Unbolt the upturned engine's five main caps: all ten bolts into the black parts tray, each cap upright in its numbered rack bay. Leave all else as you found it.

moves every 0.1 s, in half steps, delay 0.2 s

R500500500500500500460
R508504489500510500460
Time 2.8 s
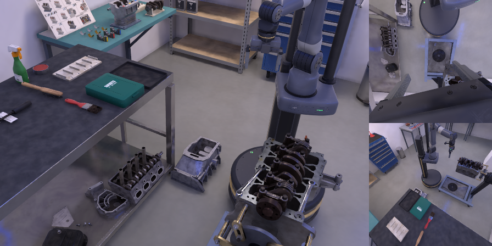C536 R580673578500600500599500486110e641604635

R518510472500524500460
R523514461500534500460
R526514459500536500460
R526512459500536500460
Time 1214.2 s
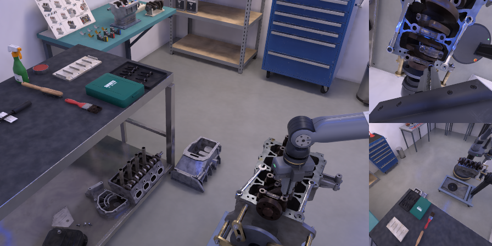C536 R581708442500600500600500495006e660620431

R502500500500610500500
R502498500500610500500
R502498502500610500500
R502498502500610500500
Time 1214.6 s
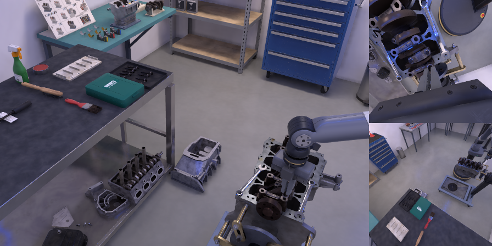C536 R581707442500600500556500417006e660620431

R502500500500608500500
R504500501500610500500
R504500501500610500500
R504498503500610500500
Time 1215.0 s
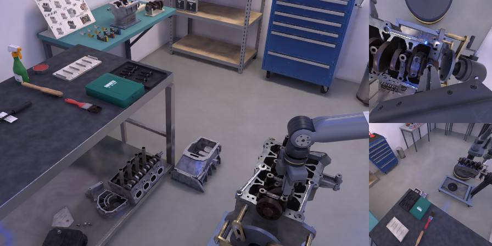C536 R581708442500600500489500401006e660620432

R502498502500610500500
R502498500500610500500
R502498500500608500500
R502498500500610500500
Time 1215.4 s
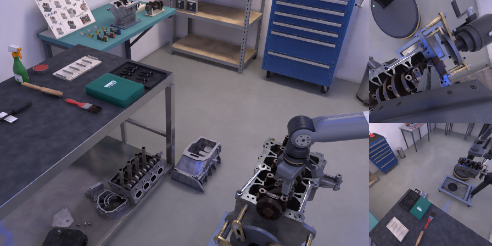C536 R581708442501600500414500449006e660620432

R502498500502612502500
R502498500502610500500
R502498500500610500500
R502498502500612500500
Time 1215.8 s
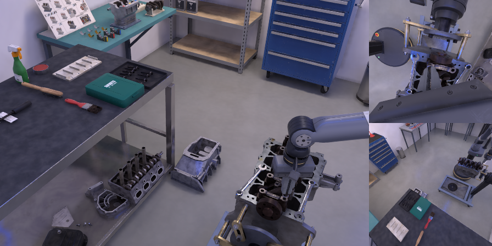C536 R581707442500600500402500518006e660620431

R502498502500610502500
R502500500500608502500
R504500501500608500500
R504500499500602500500
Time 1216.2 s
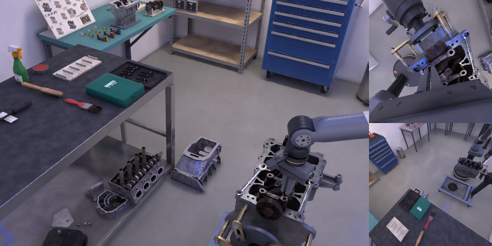C536 R581708442500600500455500589006e660620432

R502502498500566500500
R502508498
R502514500
R504516503
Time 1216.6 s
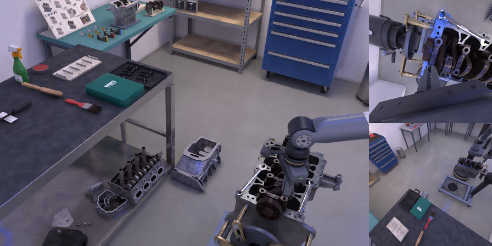C536 R581709442500600500493500600006e660620431

R504514503
hold
hold
R504514503500484498500
R502514502500464498500
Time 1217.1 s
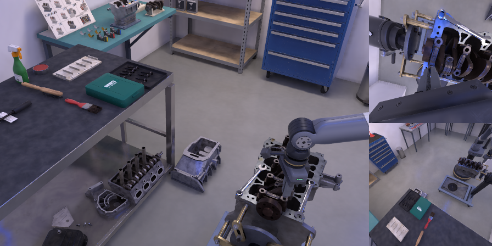C536 R581709442500600500493500600006e660620431

R502514502500432500500
R502514502500406500500
R502514502500392500500
R499514504500388498500
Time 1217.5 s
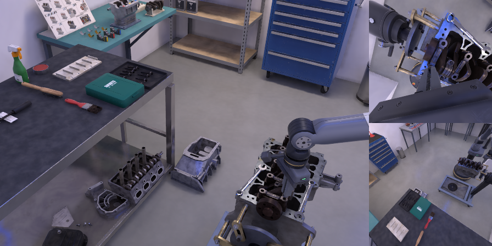C536 R581709442499600500458499591006e660620431

R499514504500388498500
R499514504500388500500
R497514504498390500500
R497514504500390500500
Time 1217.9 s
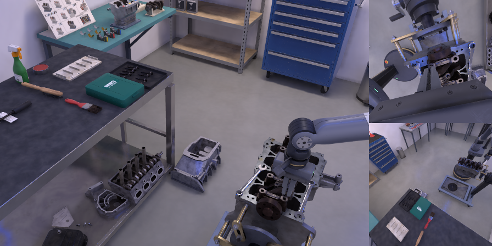C536 R582709442500600500405500531005e660620431

R498514502500388500500
R496514501500388500500
R496514501500388500500
R496514499500388500500
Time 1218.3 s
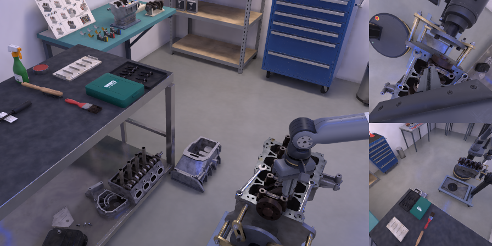C536 R582709442500600500412500453005e660620432

R496514499500388500500
R496514497500388500500
R496514497500388500500
R497514496500388500500
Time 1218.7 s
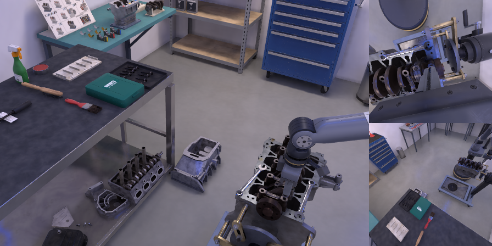C536 R582709442500600500485500401005e660620432

R499514496498386500500
R499514496498390500500
R499514494500388500500
R501514494500388500500
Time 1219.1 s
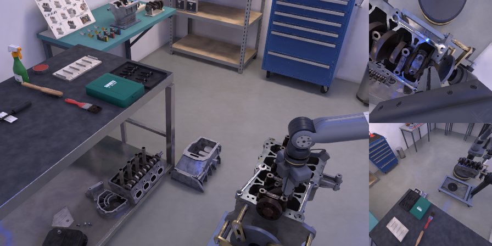C536 R582709443500600500553500415005e660620432

R501514494498386500500
R501514494498386498500
R503514494500390500500
R503514494500388500500
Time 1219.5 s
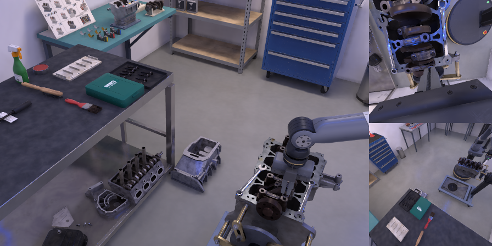C536 R581709443500600500598500482005e660620432

R504514497498388498500
R504514497498390498500
R504514497498390500500
R504514499500394500500
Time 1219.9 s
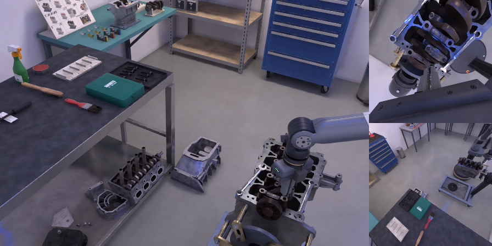C536 R581709442500600500581500559006e660620432

R504514499500432498500
hold
hold
hold
